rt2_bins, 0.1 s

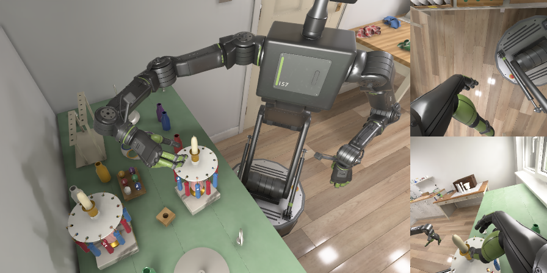R 497 -287 1069, -55 62 -56, 73 68 3, 42, tips 15 18 125, 24 76 126, 6 75 125, -10 40 66, -21 39 59. L 85 267 699, -78 7 -62, -62 -20 76, 96, tips 15 12 123, 21 -106 124, 4 -106 125, -13 -107 122, -28 -104 102. Base. Camera 906 -45 1630, -64 -25 -73, -35 94 -1

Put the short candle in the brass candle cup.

0 139 131 127 125 126 123 143 128 128 128 128 128 128 128 128 128 128 128 128 128 128 128 128 128 128 128 128 128 0 128 128 128 128 128 128 128 128 128 128 128 128 128 128 128 128 128 128
